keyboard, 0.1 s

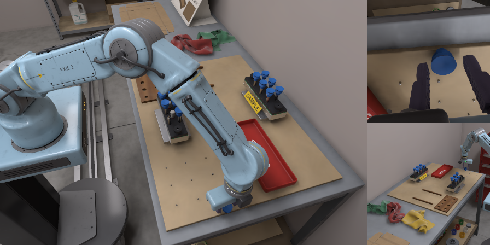R 123 638 298, 0 100 0, -91 0 -40, 40. Base. Camera 683, -1 73 69, 100 2 0

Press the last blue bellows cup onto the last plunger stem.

> a1 f3 s1
